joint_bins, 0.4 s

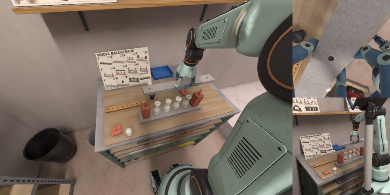R joints 15 4 104 2 63 163, 411 -103 244, 3 0 -100, -100 -2 -3, 50, tips 0 -47 147, 19 15 145, -26 15 145. Torso joints 280. Base. Head -14 50. Camera 48 191 646, 62 -16 -77, -24 -97 0

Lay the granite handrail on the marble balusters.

119 112 153 127 119 137 64 128 128 128 128 128 128 128 129 129 128 128 128 128 128 128
